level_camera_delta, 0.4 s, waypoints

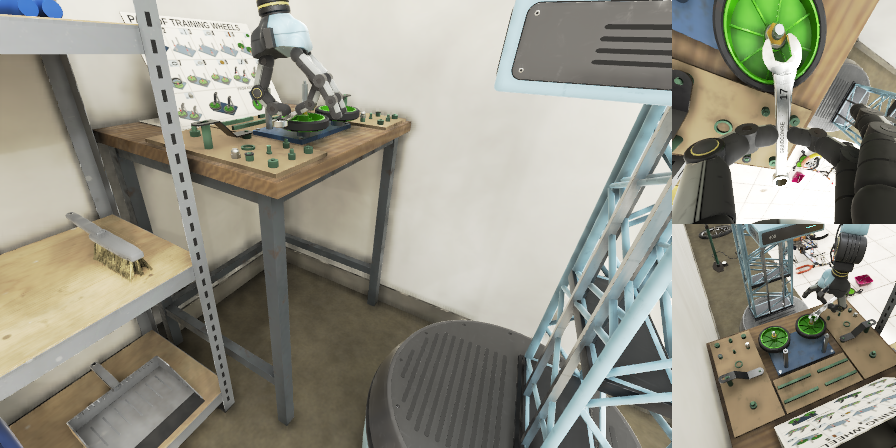R -83 127 704, 18 98 -6, 97 -19 -17, 9, tips 0 -19 158, 30 95 176, 0 14 161, -30 95 176. Base. Camera 1012, 2 49 87, 100 -3 0

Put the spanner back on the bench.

R516501497500484500491t500507497i500500500m500485490r500501500
